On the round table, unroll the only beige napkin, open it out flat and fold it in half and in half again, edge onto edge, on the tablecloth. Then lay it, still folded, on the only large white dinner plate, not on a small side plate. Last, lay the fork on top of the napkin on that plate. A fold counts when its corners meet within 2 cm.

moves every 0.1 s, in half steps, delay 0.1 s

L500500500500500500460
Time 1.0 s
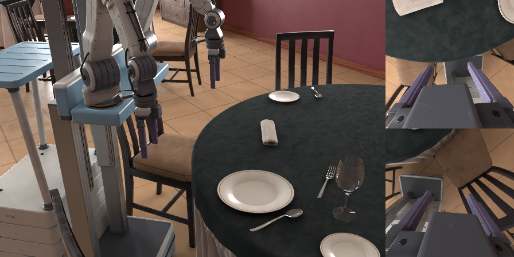C526 R463655527500600500476500403080e436532561 L517648645500600500476500403080e467532662

L510510497500490500460
L527526496500474500471
L544540492500460500500
L552546491500454500500
L552546491500452500500
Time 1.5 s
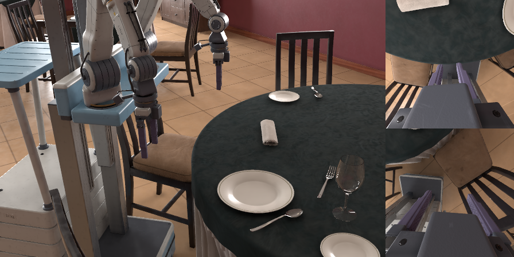C526 R463655527500600500476500403080e436532561 L523653644500600500495500400030e476535660

L552546491500452500500
L552546491500452498500
L552546491500454498500
L552546491500454498500
L552546491498454500500
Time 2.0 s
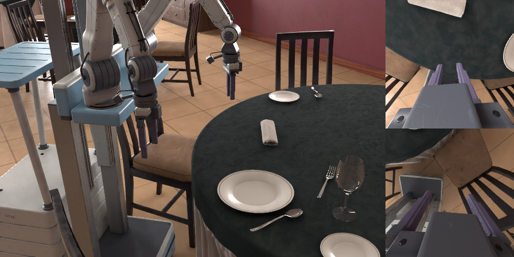C526 R463655527500600500476500403080e436532561 L534663642500600500530500405030e489543656

L552546491498452500500
L552548491500452500500
L552548491500452498500
L552546491500452498500
L552546491500452498500
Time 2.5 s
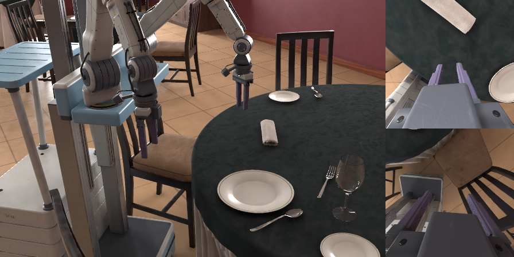C526 R463655527500600500476500403080e436532561 L545674640500600500562500422030e501553653

L552546491500454500500
L552548491500454500500
L552546491500454498500
L552546491500452498500
L552546489500452498500
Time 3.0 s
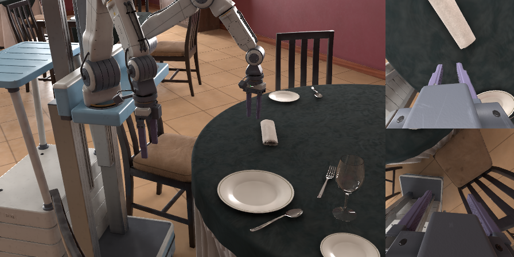C526 R463655527500600500476500403080e436532561 L557684639500600500585500448030e510565651

L552546491498452500500
L552546491498454500500
L552546491500454500500
L552546491500454498500
L542538492500462498500
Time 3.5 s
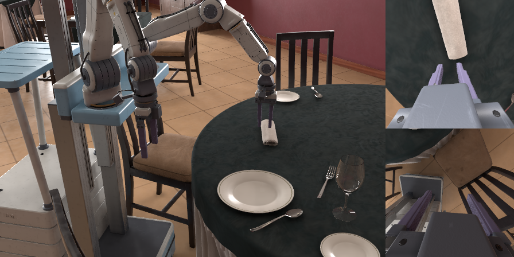C526 R463655527500600500476500403080e436532561 L568694637499600500598501481030e517579650

hold
hold
hold
L500504502500500500500
L505518507
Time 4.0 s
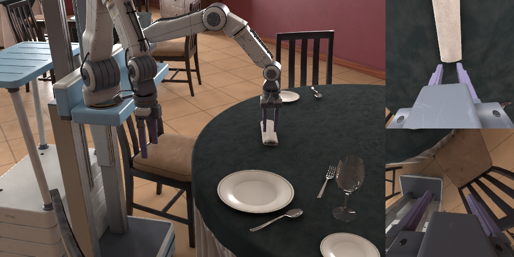C526 R463655527500600500476500403080e436532561 L571697636500600500600500491030e519583650

L508534513
L512546518
L512546518500498498500
L508532513
hold
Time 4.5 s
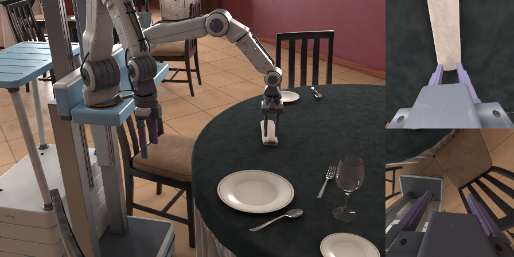C526 R463655527500600500476500403080e436532561 L573706639500600500600500492030e522590651

L502504502
hold
hold
L500500500
L500504500
L500510500
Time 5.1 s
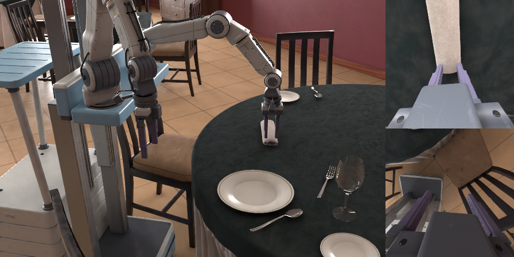C526 R463655527500600500476500403080e436532561 L573706640501600500600499492030e522590651

L500514500
L500514500
L500512498500500500497
L500514498
L500514500
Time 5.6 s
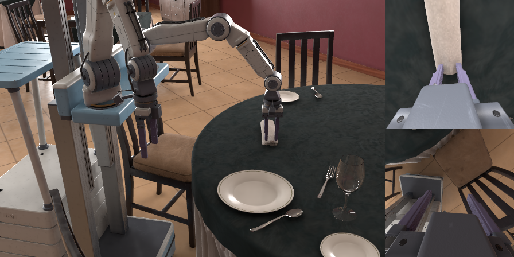C526 R463655527500600500476500403080e436532561 L573709639501600500600499492027e522593651

L500516500
L500500500
hold
L500496500500500500503
hold
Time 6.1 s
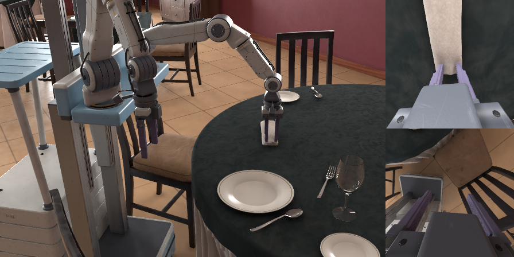C526 R463655527500600500476500403080e436532561 L573710639500600500600500492030e522594651

hold
hold
L500500500500500500490
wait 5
L500500500500502500497
hold
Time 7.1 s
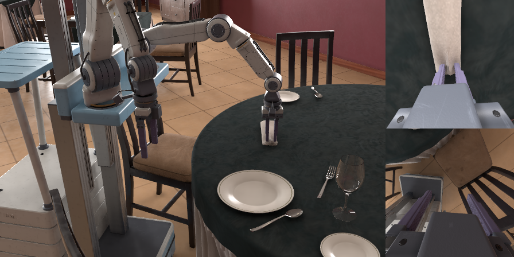C526 R463655527500600500476500403080e436532561 L573709639500600500600500492017e522594651

hold
hold
L500500500500500500491
L500500500500500500491
hold
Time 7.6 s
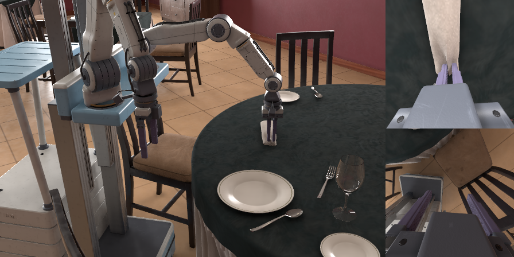C526 R463655527500600500476500403080e436532561 L573709639501600500600499491009e522593651

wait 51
L498496502
L496474501
L492452501
L488436502500508500500
L481430503500518502500
L473430506500530502500
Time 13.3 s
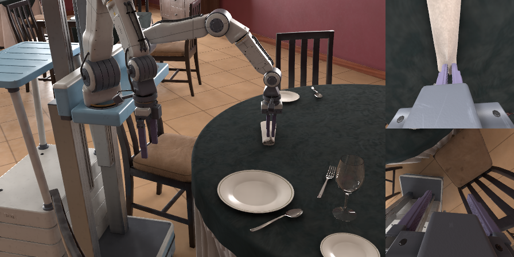C526 R463655527500600500476500403080e436532561 L572701640501600500599499489008e520584652

L465432507500536502500
L456434510500538500500
L452442511500536500500
L464460509500526500500
L481480503500512502495
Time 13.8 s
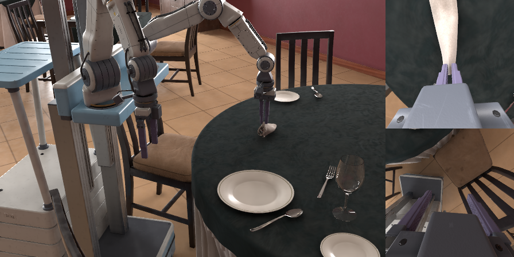C526 R463655527500600500476500403080e436532561 L563687641500600500593499464007e513569653

L496496501500504502500
hold
hold
L500500500
hold
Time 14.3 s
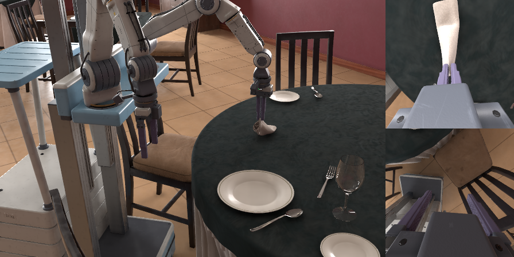C526 R463655527500600500476500403080e436532561 L562686642500600500592500460005e513569654

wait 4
L478502481500516500500
L457508464500532500500
L440516455500544500500
L440522465500546498500
L444528480500546500500
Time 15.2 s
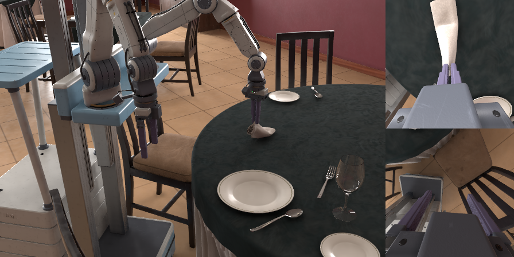C526 R463655527500600500476500403080e436532561 L552689635500600500579500439005e510567649

L447534491500546500500
L451546505500542500500
L455558518500538500500
L461566535500530500500
L467568550500524500500
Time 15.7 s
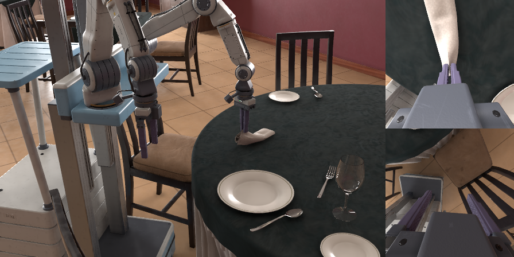C526 R463655527500600500476500403080e436532561 L543699637500600500560500420005e512569647

L465556562500514500500
L460542569500508500500
L454526572
L454516570500502500525
L467508550
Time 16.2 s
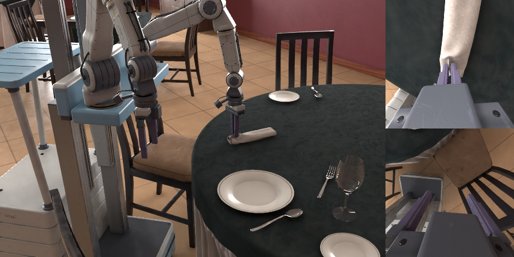C526 R463655527500600500476500403080e436532561 L534708651500600500554500416023e516573655

hold
L495500507
R505502505500498500460
R531512527502494500460
R562526551502488500460 L500494498500498500500
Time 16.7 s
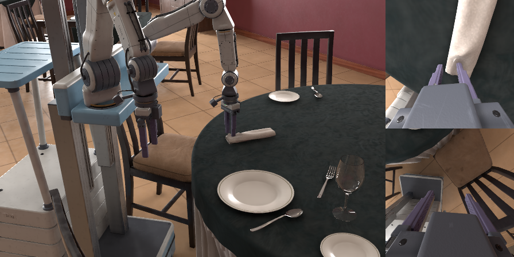C526 R464655528500600500477500403042e437532561 L532708655500600500554500416030e516573658

R583536568504484501481 L505470495500490500500
R590538575504482501500 L508448489500480500497
R592538578506482501500 L510448485500468500497
R592540580506482501500 L508466485500460500500
R594540578504482501500 L508486487500454500500
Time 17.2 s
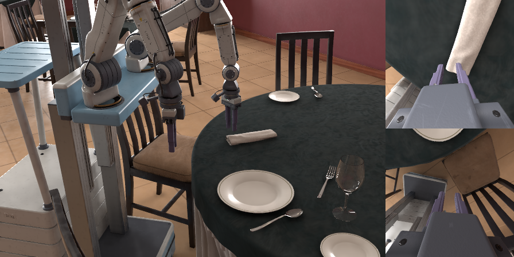C526 R485664546498600503491503400023e452536562 L534700652500600500570500428027e512566657

R592540578504482499500 L508492487500452500500
R592538578504482499500 L510496487500452500500
R592540578506482499500 L508496487500454500500
R594538578506480501500 L508496489500454500500
R592540578506480501500 L508496489500454500500
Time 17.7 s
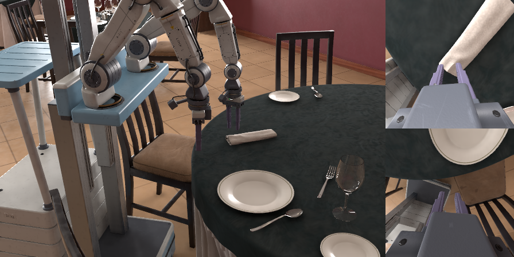C526 R503672561497600505503506400023e469545567 L535699650500600500589500454027e511566655

R592538578506482501500 L508498489500454500500
R592540578506482501500 L506498489500454500500
R592538578504482499500 L505498491500454500500
R592538578504482499500 L505498491498452500500
R592538578504482499500 L505498493498452500500
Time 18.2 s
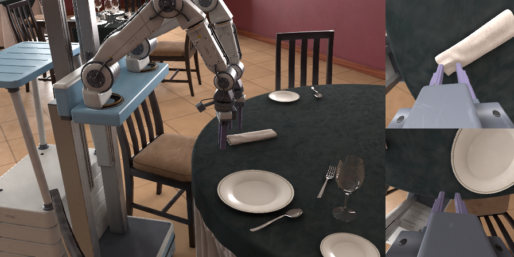C526 R523680578495600508517509402023e484557576 L537699648500600500599500487027e511566654

R592540576506482501500 L505500493500452500500
R592540576506482501500 L505500495500454500500
R592538578506482501500 L503500494500454500500
R592538578504482499500 L501500496500454500500
R585536572504482499500 L500500498500456500500
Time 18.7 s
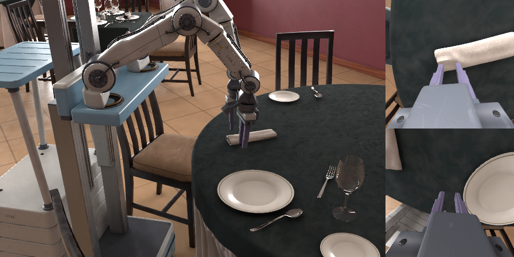C526 R543689594493599511530513405023e495574584 L538699646500600500597500523027e511566653

R560526551 L500500500500470500500
L500500500
hold
R502500500
hold
hold
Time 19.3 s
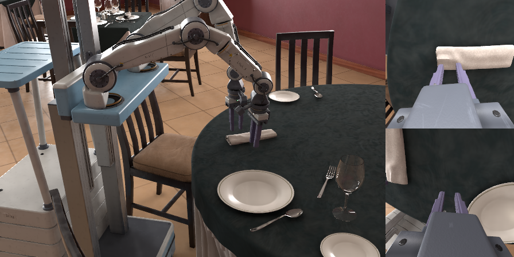C526 R550692601493599512535514407023e498583588 L538699646500600500593499536027e511566653

L497514492500502500500
L496528483500504500500
L495538477500506502500
L495540475500508500500
L495542475498508500500
L493540477500508500500
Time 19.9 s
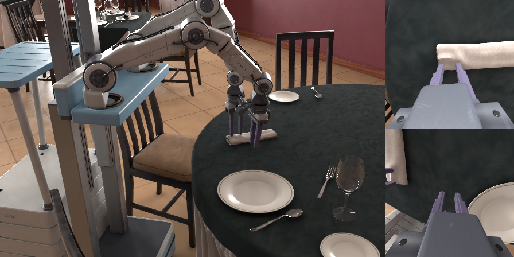C526 R550692601493599512535514407023e498582588 L537705642500600500595500532027e514573649

L496528485500506500500
hold
hold
L500500500
hold
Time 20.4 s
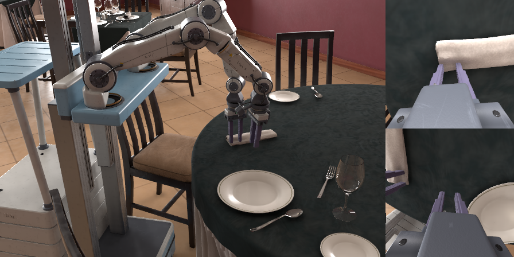C526 R550692601493599512535514407023e498582588 L536709640500600500596500529027e515576647

hold
L500504500
L500510500
L498514500
L498516500
L500498500
L500498500
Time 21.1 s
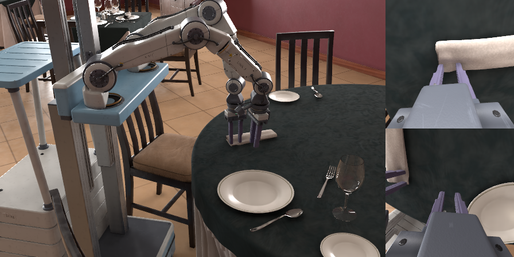C526 R550692601493599512535514407023e498582588 L536711640500600500596500529027e515577647

hold
hold
hold
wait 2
L500500500500500500490
L498502500500500500490
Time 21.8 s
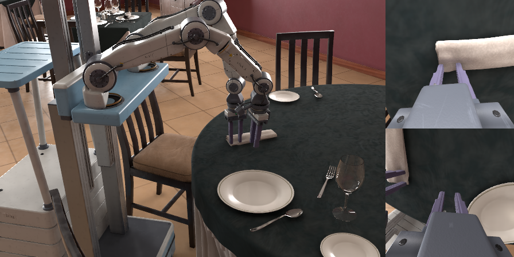C526 R550692601493599512535514407023e498583588 L536710640500600500596500529018e515576647

hold
hold
hold
L500502500498500500492
L498502500
hold
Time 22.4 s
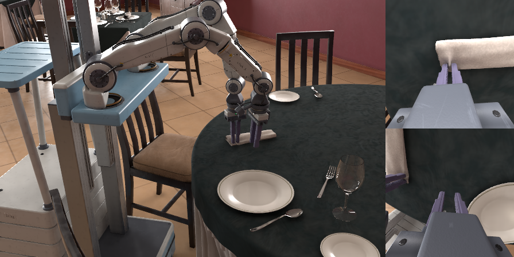C526 R550692601493599512535514407023e498583588 L536711640500600500596500529008e515576647

L498500500
hold
L500500500500500500495
hold
hold
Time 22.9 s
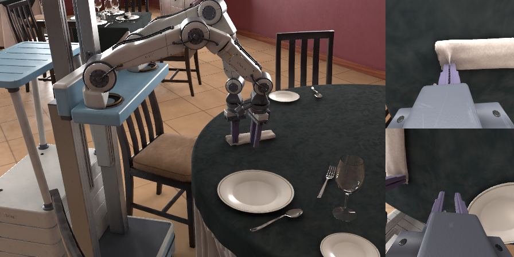C526 R550692601493599512535514407023e498583588 L536710640500600499596500529002e515576647

L498502498
L498500500500502502500
L499486504499504508500
L501470510496508516500
L504462517485516518500
L503464521475522517500
L503472525468526514500
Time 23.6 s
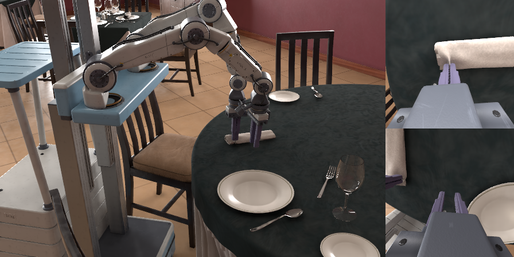C526 R550692601493599512535514407023e498583588 L536706642492600495597509523002e516574653

L501478524466528513500
L503482525464530509500
R497500504500500500503 L502484527465530505500
R485506532496502497500 L504484529464530497500
R470514567494504497500 L504482529465528491500
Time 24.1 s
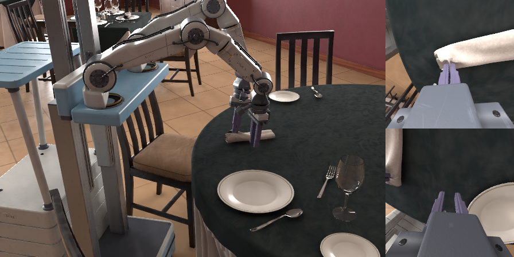C526 R550692602493599511535513407023e498582589 L537701648481594471598519496002e518574667

R457520593491504495500 L504482531463528487500
R451522602491506495503 L504484531465528487500
R451522604491506495503 L505486533465528487500
R451524604491506495500 L506488531467528487500
R451524602491506495500 L503490525475520490500
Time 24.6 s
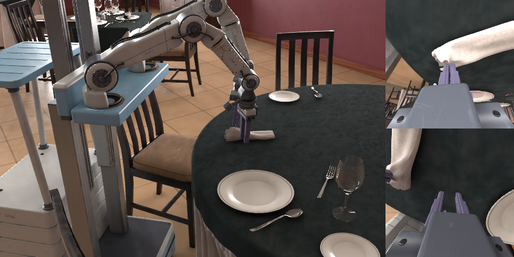C526 R541697621497600505531506405026e494580604 L538698654482586453597507475002e518577681

R452524600491506495500
R466516572
R483508538496502497500 L500500500
hold
hold
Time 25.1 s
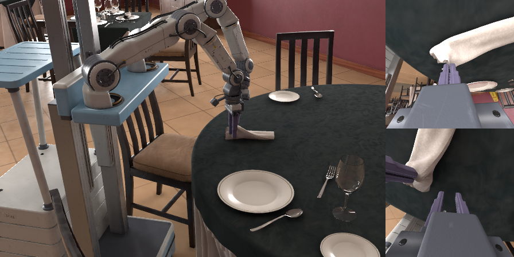C526 R533700636500600500529500404026e490581615 L538697656481583447595501468002e518578684

hold
R495500507500508500500 L503510510496502499500
R492498515502516500500 L505518523492504501500
R488498525502522500500 L509524536488506502500
R488498527504524501500 L510520542488506502500
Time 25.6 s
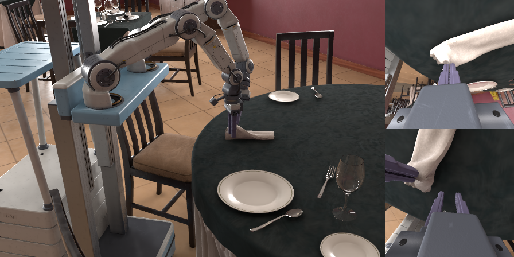C526 R533700638500600500523500403026e489581616 L538699658480581445594500467002e519582687

R487500533508528501500 L514518546488506502500
R489500537512530502500 L515514549488504502500
R490500541514530500500 L517510551488504502500
R492500541514526500500 L517506549490504503500
R494500529510518499500 L513504536
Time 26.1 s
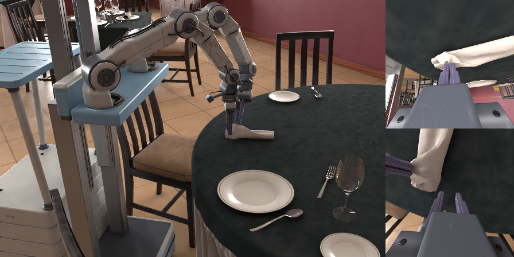C526 R530700646500600507502507400026e488581618 L542702668477575438593499463002e520593696

hold
hold
hold
hold
R499500506498484500500
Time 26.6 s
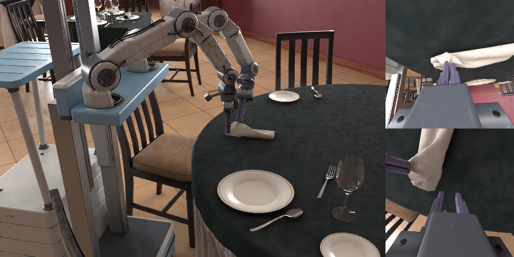C526 R530700649501599510496511401026e488581618 L543702672476574437593499462002e520594698

R500500512496470499500
R500500516496458499500
R501500518494456499500
R502502516494454497500
R502504516494454497500
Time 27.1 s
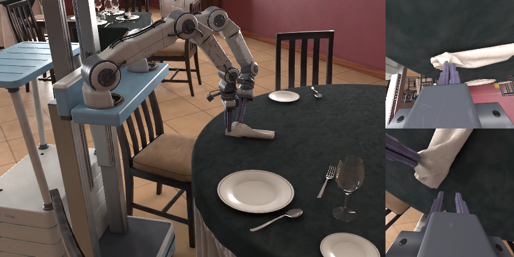C526 R530700652499600507524507403026e488583621 L543702672476574437593499463002e520594698

R502504514494454497500
R502504514494454499500
R502504516494454499500
R502506514494456497500
R502506512496456497500
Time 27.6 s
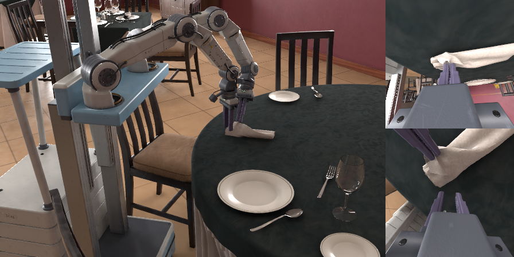C526 R530701655499600503555503417026e487587624 L543702672476574437593499462002e520594698

R502506512496456497500
R502510512498454500500
R502512512498454500500
R505516511500454500500
R505518511500454498500
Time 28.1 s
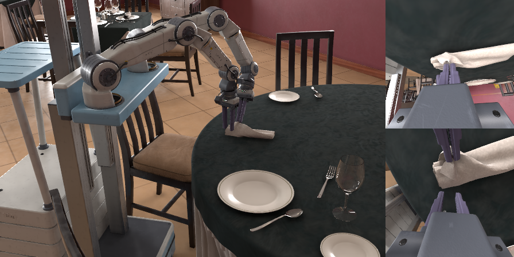C526 R531704658499600500580501440026e487590626 L543702672476574437593499463002e520594698

R503522508500454500500
R503520508500458500500
R503516505500470500500
hold
hold
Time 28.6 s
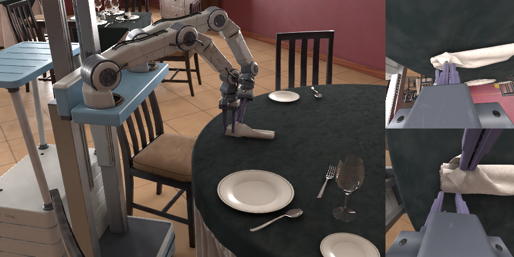C526 R532707659499600500593501464026e487595627 L543702672476574437593499463002e520594698

R500500500
hold
R500500500500500500497
R498502502
R496508501
R492510503500500498500
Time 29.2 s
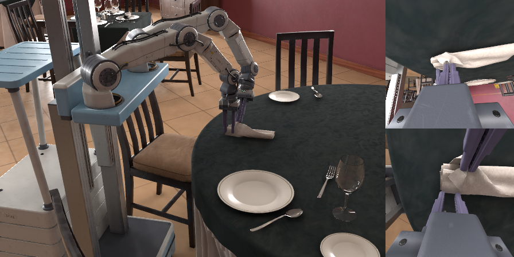C526 R531708659499600500593501464023e487595627 L543702672476574437593499463002e520594698

R492512501
R496512501
R498514500
R500516500
R500514500
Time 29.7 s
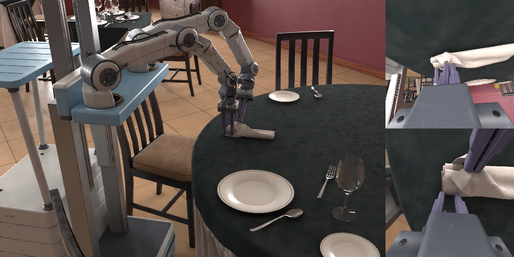C526 R530711659500600500593500464023e487597628 L543702672476574437593499463002e520594698

R500514500
R500514500
R500512500
R500500500
hold
hold
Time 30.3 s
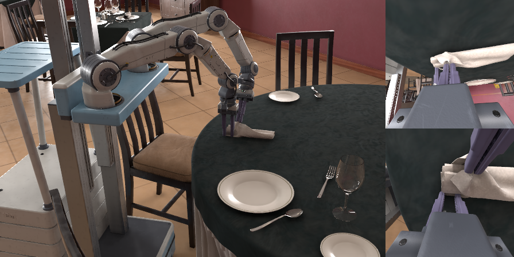C526 R531712660500600501593500464023e487598628 L543703672476574437593499463002e520595698

hold
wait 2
R498500500498500500490
R498502500498502500490
R496502501500500500490
hold
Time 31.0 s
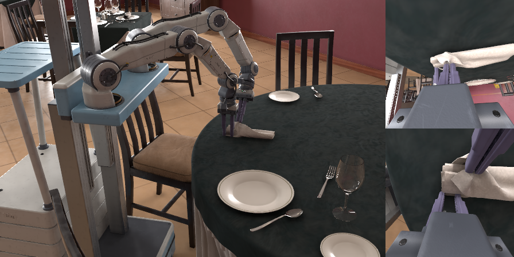C526 R530712660501600500593499464023e487598628 L543702672476574437593499463002e520594698

hold
hold
R500502500500500500496
hold
hold
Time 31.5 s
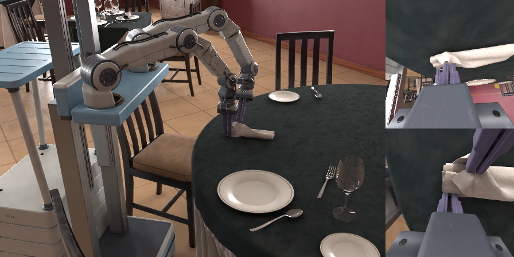C526 R530712660501600500593500464008e487597628 L543702672476574437593499463002e520594698

R500502500500500500495
R498502500
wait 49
R498502500
R498500500
R500490498
R501476492
